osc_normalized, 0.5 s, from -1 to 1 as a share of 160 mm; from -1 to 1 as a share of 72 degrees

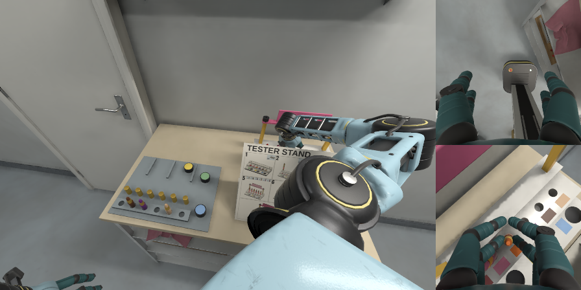R 203 -719 93, -11 -51 -85, -97 25 -2, 1, tips 19 -10 130, 19 7 129, -19 14 131, -19 -13 131. L 383 149 119, 0 0 -100, 0 -100 0, 112, tips 19 66 131, 19 -66 131, -19 -66 131, -19 66 131. Base. Head -50 45. Camera 104 -65 665, 45 -55 -70, -77 -64 0

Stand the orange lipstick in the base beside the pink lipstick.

[0.000, 0.000, 0.000, 0.000, 0.000, 0.000, 0.52, 0.000, -0.066, 0.005, 0.000, 0.090, 0.016, 0.000, 0.085, 0.012, 0.000, -0.082, 0.012, 0.000, 0.000, 0.000, 0.000, 0.000, 0.000, -1.00, 0.000, 0.000, 0.000, 0.000, 0.000, 0.000, 0.000, 0.000, 0.000, 0.000, 0.000, 0.000, 0.000, 0.000, 0.000, 0.000, 0.000]
